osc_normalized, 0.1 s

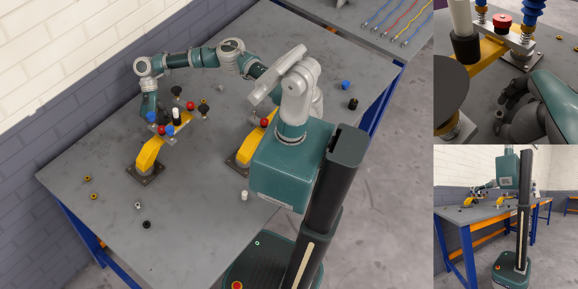R 538 -121 887, -50 -4 -87, -8 100 0, 25, tips 15 27 124, 24 67 125, 6 67 125, -10 40 66, -21 39 60. Base. Camera -90 673 2155, 27 -51 -82, -89 -45 -2

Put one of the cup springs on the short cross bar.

[-0.005, 0.000, -0.013, 0.000, 0.000, 0.000, 0.48, 0.000, 0.000, 0.000, 0.000, 0.000, 0.000, 0.000, 0.000, 0.000, 0.000, 0.000, 0.000, 0.000, 0.000, 0.000, 0.000, 0.000, 0.000]
